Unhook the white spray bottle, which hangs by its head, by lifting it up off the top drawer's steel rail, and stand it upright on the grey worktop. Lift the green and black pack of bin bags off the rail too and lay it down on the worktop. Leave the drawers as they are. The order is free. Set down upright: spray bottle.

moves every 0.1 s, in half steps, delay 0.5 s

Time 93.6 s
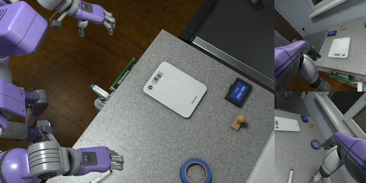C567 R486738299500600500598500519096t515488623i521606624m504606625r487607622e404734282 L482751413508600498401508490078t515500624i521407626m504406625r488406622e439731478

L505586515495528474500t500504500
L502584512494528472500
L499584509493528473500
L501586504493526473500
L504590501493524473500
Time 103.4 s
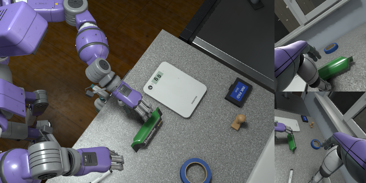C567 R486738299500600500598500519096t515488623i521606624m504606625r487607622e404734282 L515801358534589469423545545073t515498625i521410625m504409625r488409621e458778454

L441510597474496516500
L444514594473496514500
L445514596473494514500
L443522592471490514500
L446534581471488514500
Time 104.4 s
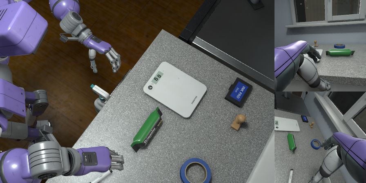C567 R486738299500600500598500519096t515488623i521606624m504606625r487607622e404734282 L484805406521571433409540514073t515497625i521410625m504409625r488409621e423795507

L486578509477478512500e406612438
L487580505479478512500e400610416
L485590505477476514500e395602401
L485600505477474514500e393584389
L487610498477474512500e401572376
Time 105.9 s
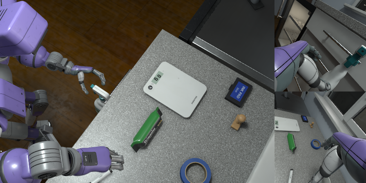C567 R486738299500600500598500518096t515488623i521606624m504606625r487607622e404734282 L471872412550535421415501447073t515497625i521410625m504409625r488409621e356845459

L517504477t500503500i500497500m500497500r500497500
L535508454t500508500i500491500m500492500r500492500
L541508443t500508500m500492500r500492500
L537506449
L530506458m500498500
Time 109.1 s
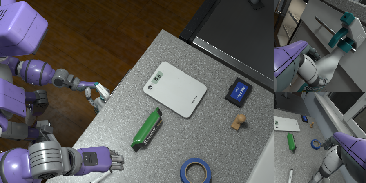C567 R486738299500600500598500519096t515488623i521606624m504606625r487607622e404734282 L479872398551535421416500446041t513482624i520427625m503425624r488424622e361847439

L500486506t498517505i501487503
L500498500i500496501
hold
Li500501500
hold
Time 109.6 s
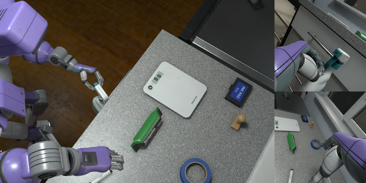C567 R486738299500600500598500519096t515488623i521606624m504606625r487607622e404734282 L473855406533534412406500465004t517459620i520442622m505438623r488431621e363846464

L498502501t500501500i500499500m500499501r500499500
L496518499497490497500t500507500i500494500m500493501r500493500
L488538496491476493500t501512500i500488500m500488500r500489500
L482552491487468492500t501516500i500485500m500484500r500487500
L483554489487468492500t500517500i500483500m500483500r500485500
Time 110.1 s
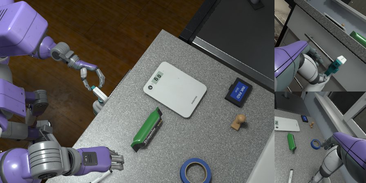C567 R486738299500600500598500519096t515488623i521606624m504606625r487607622e404734282 L472853407528534410405500470031t515476625i521430626m504431625r488430622e365845468

L488558485487468492500t500518500i500484500m500483500r500483499
L491560482487468492500t500513500i500488500m500488500r500486499
L501560474487472494500e504504446
L514558467490476495500r500497500e527510456
L525550462492482496500e541514460
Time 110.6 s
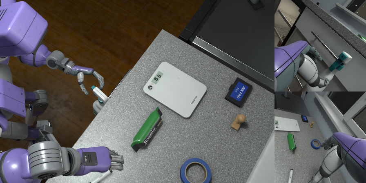C567 R485738299500600500598500518096t515488623i521606624m504606625r487607622e404734282 L470862406546525415412501453065t515493625i521413626m504413626r488414622e356845456

L530540458495488498500e547512464
L530528460497492499500e548510473
L528522467e545508478
L526516472500498500500
L525508474
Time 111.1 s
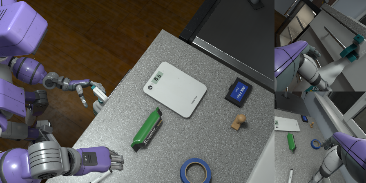C567 R486738299500600500598500518096t515488623i521606624m504606625r487607622e404734282 L472875400565515425424501435090t515506625i521401626m504401626r488400621e356846446

L515504482
hold
hold
hold
Lm500501500r500502500
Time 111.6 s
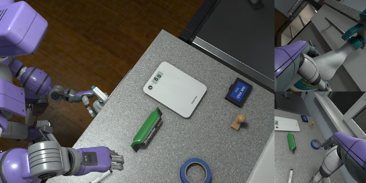C567 R486738299500600500598500518096t515488623i521606624m504606625r487607622e404734282 L479882391569512428428500431090t515506625i521401626m504401626r488400621e367849439

Lt500494500i500506500m500506500r500508500
Lt500490500i500511500m500511500r500512500
Lt500491499i500510499m500511499r500512500
L502500499t500491499i500509499m500511499r500512500
Lt500490500i500511500m500512500r500512500
Lt500488500i500513500m500512500r500512500
Lt500489500i500512500r500499500
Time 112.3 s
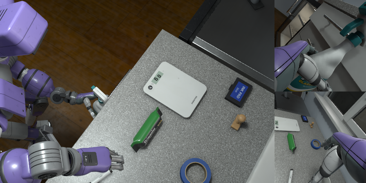C567 R486738299500600500598500519096t515488623i521606624m504606625r487607622e404734282 L480882390569512428428500431082t515502625i521405626m504405626r488406621e370849437

Lt500499500i500501500m500500499r500501500
Lt500485498i500506499m500502499r500502500
Lt501472495i500513497m500507498
Lt502467493i500518497m500510498r500505499
Lt502469493i499518497
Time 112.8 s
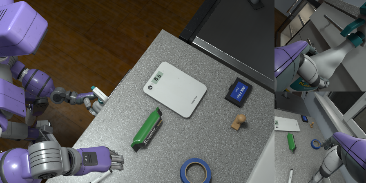C567 R486738299500600500598500519096t515488623i521606624m504606625r487607622e404734282 L481882390569512428428500431052t515488625i521421626m504421625r488423622e370849437

Lt502467492i499521496m500513498
hold
hold
hold
L499484503
L497470503e482498498
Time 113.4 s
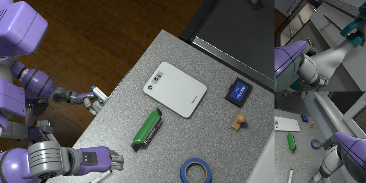C567 R486738299500600500598500519096t515488623i521606624m504606625r487607622e404734282 L481882390569512428428500431049t515486625i521422625m504422626r487423622e370849437

L498456505e479496501
L496456506t506466492i500519496m501512497e479496501
L489458512e473496501
L484462516e470494504
L489474512e480496503
Le494498500
hold
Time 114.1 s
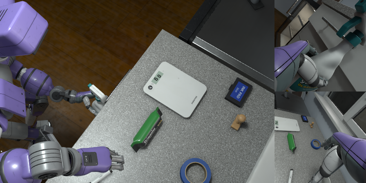C567 R486738299500600500598500519096t515488623i521606624m504606625r487607622e404734282 L480878390569513428428500431049t512487624i520423625m503422626r487423622e367849437

L500496500
hold
L497494503
L485482518500506500500
L475466537502514499500t506466491
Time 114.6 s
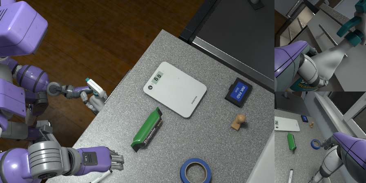C567 R486738299500600500598500519096t515488623i521606624m504606625r487607622e404734282 L478871393569513428428500431049t513487625i520423625m504422626r487423622e362848438

L471448549502520499500
L474436547502526499500e464490536
L487426536504530499500e489496548
L503422527506534500500e520504569
L514418523506536500500
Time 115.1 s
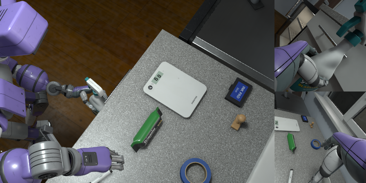C567 R486738299500600500598500519096t515488623i521606624m504606625r487607622e404734282 L477869394568512427427500432049t513487625i520423625m504423626r487423622e360847439

L518418521504536499500
L517414524504538499500
L514412523504538499500
L514406516504534499500
L515396507504530499500
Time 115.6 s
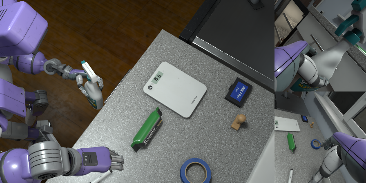C567 R486738299500600500598500519096t515488623i521606624m504606625r487607622e404734282 L472852404545516412411502454049t514486624i520423625m504423626r487423622e358846455

L510392503504522499500
L503394503502514499500
L498392501502508499500
L499394496502506499500
L505394490500504500500e582486497
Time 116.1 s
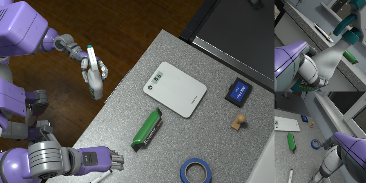C567 R486738299500600500598500519096t515488623i521606624m504606625r487607622e404734282 L475832408518518403402504482049t514486624i520423625m504423626r487423622e373844474

L512400479500504500500e593482486
L527420456500504500500e599482469
L541442437t506466492m501512496e600482452
L556466423500502500500e588486437
L561486419e569486437
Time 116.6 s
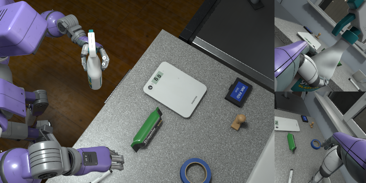C567 R486738299500600500598500518096t515488623i521606624m504606625r487607622e404734282 L475806408506521402400504495049t514486624i520423625m504423626r487423622e392840481

L560496417e563476461
L559496415e565460481
L557498416e567450491
L555500417e564446488
L556506419e562448482
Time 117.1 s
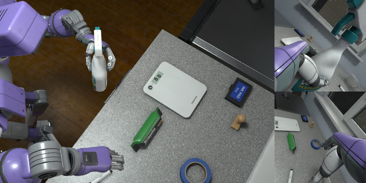C567 R486738299500600500598500518096t515488623i521606624m504606625r487607622e404734282 L483788395502521402400504498049t515487624i521423625m504423626r487424621e416836472

L553512428e546462467
L539530454e519490470
L521542480e497508484
L509544497
L503526501
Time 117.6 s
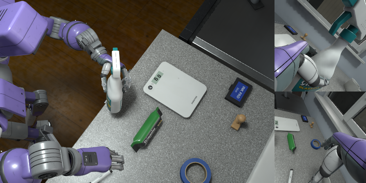C567 R486738299500600500598500518096t515488623i521606624m504606625r487607622e404734282 L499788371502521402400504499049t516487624i521423625m504423626r487424621e436823464

L501514502
Lt502465491
hold
L501500502500500500500
hold
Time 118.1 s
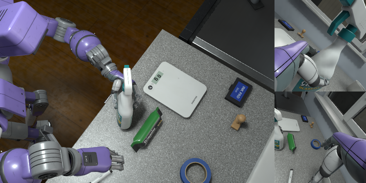C567 R486738299500600500598500518096t515488623i521606624m504606625r487607622e404734282 L506795363502521402400504499049t516487624i521423625m504423626r487424621e438823460

L500504500t500473495i500515498m500508498
Lt500491499i500505499m500503499r500501500
Lt500501500i500499500m500499500r500499500
Lt500501500i500499500m500499500r500498500
L501500502t500501500i500498500m500498500r500498500
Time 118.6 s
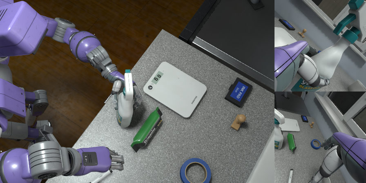C567 R486738299500600500598500519096t515488623i521606624m504606625r487607622e404734282 L506797363502521402400505498049t517487624i521423625m504424625r487424621e437823460

Lt500501500i500497500m500497500r500497500
Lt500504500i500494500m500494500r500494500
Lt499507499i500490500m500490500r500489500
Lt499512499i500486500m500486500r500485500
Lt499514499i500484500m500484500r500484500
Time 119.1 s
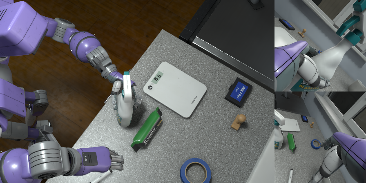C567 R486738299500600500598500519096t515488623i521606624m504606625r487607622e404734282 L506797363502521402400505498054t517491625i521422626m504422625r487423621e437823460

Lt499510500m500488500r500487500
Lt500504501r500493500
hold
hold
L499500504t500499500
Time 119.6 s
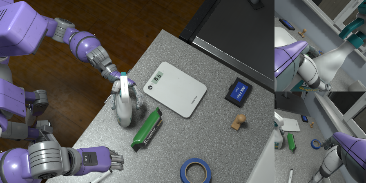C567 R486738299500600500598500519096t515488623i521606624m504606625r487607622e404734282 L506797363503521402400504498085t515504624i521404626m504405625r487405621e437823460

L496496531
L495492563
L495490582
L499490587
L504488594
L506486600
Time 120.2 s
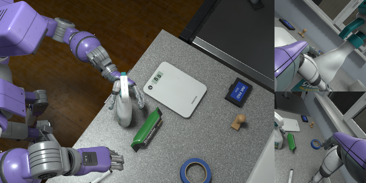C567 R486738299500600500598500519096t515488623i521606624m504606625r487607622e404734282 L506797364502521402400504499094t515508624i521399626m504399625r487399621e436823462

L506482608
L507482604
L506488570
hold
L500500500
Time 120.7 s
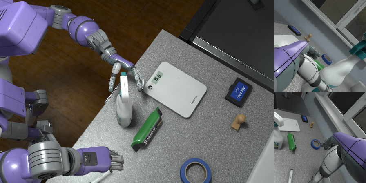C567 R486738299500600500598500519096t515488623i521606624m504606625r487607622e404734282 L506795383503521402400505498093t515507624i521399626m504399625r487398621e433820478

hold
hold
L500500500
hold
hold
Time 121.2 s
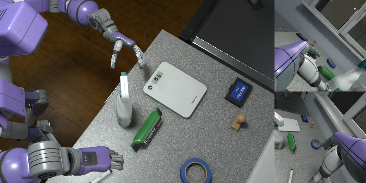C567 R486738299500600500598500519096t515488623i521606624m504606625r487607622e404734282 L507792402503521402400505498093t515507624i521399626m504399625r487398621e427813492

hold
hold
hold
hold
hold
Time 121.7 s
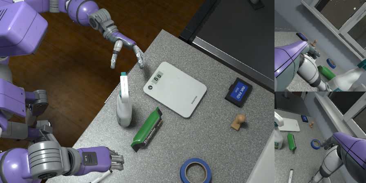C567 R486738299500600500598500519096t515488623i521606624m504606625r487607622e404734282 L507792402502521402400504498093t515507624i521399626m504399625r487398621e427813492

hold
hold
hold
hold
hold
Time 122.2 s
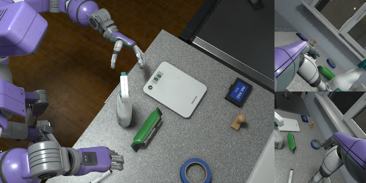C567 R486738299500600500598500518096t515488623i521606624m504606625r487607622e404734282 L507792402502521402400504498093t515507624i521399626m504399625r487398621e427813492

done
